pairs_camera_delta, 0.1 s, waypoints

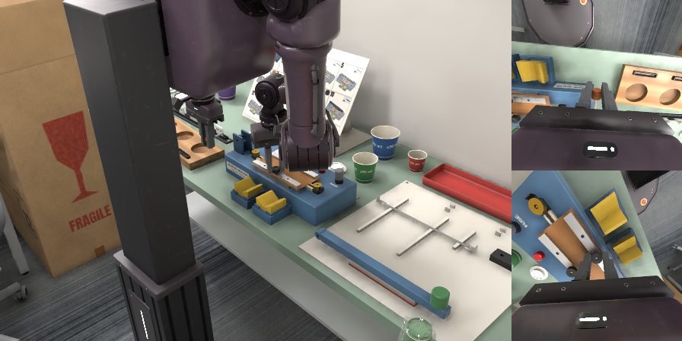R 51 -10 1330, 6 85 52, -98 15 -14, 21. L -130 -78 1424, 6 85 52, -64 -37 68, 17. Base. Camera 779, -6 -85 -52

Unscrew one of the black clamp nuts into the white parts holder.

R: position x=+0 y=-1 z=+0 rotation rx=-0.9 ry=-11.0 rz=-6.6 grip=-8 | L: position x=+0 y=-1 z=-1 rotation rx=+0.4 ry=-0.5 rz=-0.4 grip=-17 | base forward=+0 left=+0 turn_left=+0.0
